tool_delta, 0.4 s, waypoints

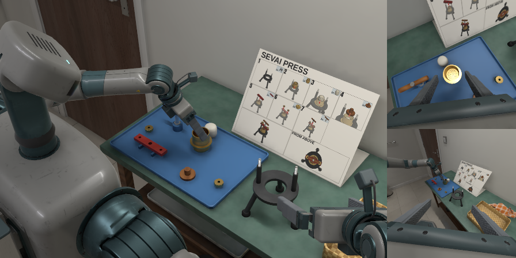R 203 712 613, -17 58 80, 98 16 9, 128. L -36 1038 1229, 36 91 22, 51 0 -86, 84. Base. Camera 1133, -3 65 76, 100 4 0

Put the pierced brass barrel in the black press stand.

R500500500 L500500539500500500500 B500500500
